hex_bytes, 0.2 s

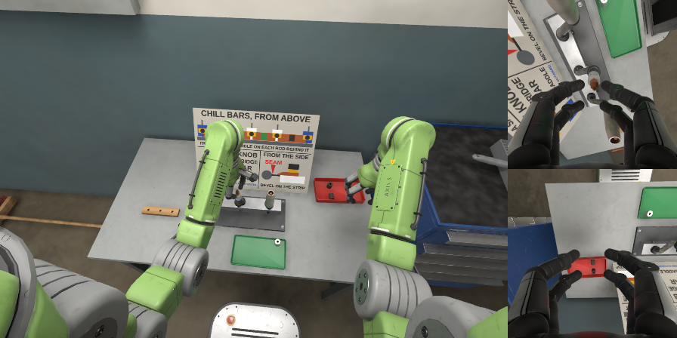R 319 614 332, 0 100 0, -100 0 8, 35, tips 18 -26 146, 18 26 146, -18 26 146, -18 -25 146. L -71 672 389, 0 100 0, -47 0 -88, 23, tips 18 20 146, 18 -19 147, -18 -20 146, -18 20 146. Base. Head 5 55. Camera 1655, 0 82 57, 100 0 0

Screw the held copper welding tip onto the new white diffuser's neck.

800800800800800800B7A8008008008008008008008008008008008007FC8298088007FF627CFF800800800800800800800800800800800800800800800800800
